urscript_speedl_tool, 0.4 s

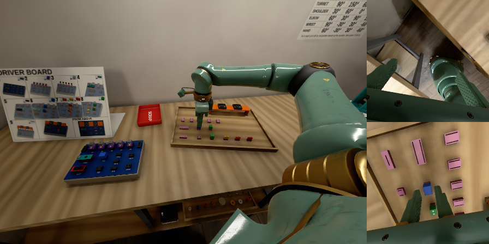R 73 359 429, 0 100 0, 6 0 100, 26. L -490 176 -38, 0 100 0, 79 0 61, 110. Base. Head -38 40. Camera 412, 0 64 77, 100 0 0

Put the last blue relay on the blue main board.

speedl(in_tool([-0.002, 0.000, 0.043, 0.00, 0.00, 0.00]), a=5) # right
rq_move(196) # right
speedl(in_tool([0.000, 0.000, 0.000, 0.00, 0.00, 0.00]), a=5) # left
rq_move(0) # left
set_base([0.000, 0.000, 0.000])
set_head([0.00, 0.00])
